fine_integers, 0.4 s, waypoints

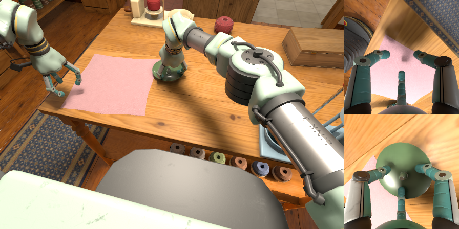R 651 167 826, 31 19 -93, -79 -49 -37, 64, tips 0 -36 147, 36 21 146, -38 21 146. L 441 503 860, 1 0 -100, 39 92 0, 60, tips 0 38 147, 33 -19 146, -33 -19 147. Camera 95 20 1333, 54 13 -83, 23 -97 0
65100,16680,82634,-24514,13554,-2639,6415,0,-3574,14651,3607,2054,14604,-3763,2076,14577,44062,50304,86035,6260,30700,-3,5974,0,3830,14658,3277,-1857,14650,-3268,-1870,14678

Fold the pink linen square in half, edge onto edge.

63522,16814,87134,-24492,13632,-2602,5896,0,-3585,14648,3144,1863,14694,-3296,1905,14675,44068,50206,86041,6260,30700,-8,5962,0,3882,14651,3315,-1866,14656,-3306,-1878,14684
